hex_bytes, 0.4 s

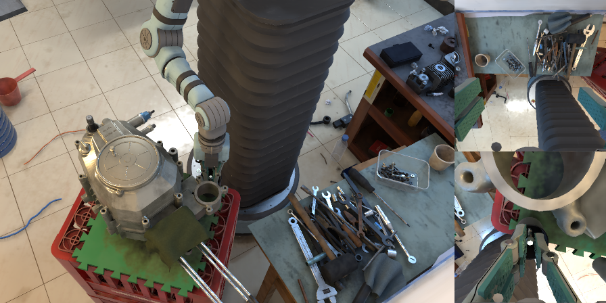R 2 903 535, 0 100 -9, -100 0 -1, 11. L 612 610 568, 0 100 0, -86 0 -51, 120. Camera 1740, 4 83 56, 100 -5 0

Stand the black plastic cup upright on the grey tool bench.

8048007E9800800800DC2800800800800800800000
